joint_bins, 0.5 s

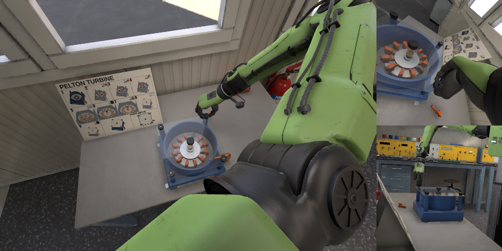R joints -54 112 104 13 67, 400 -370 178, 1 -6 -100, 62 79 -4, 17, tips 14 31 124, 24 63 126, 6 64 126, -10 43 56. Torso joints 764. Base. Head -37 57. Camera 108 -43 765, 43 -33 -84, -61 -80 0

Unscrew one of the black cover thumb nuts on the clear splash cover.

128 130 128 128 130 62 127 112 132 129 142 132 129 140 133 128 128 128 128 128 128 128 128 128
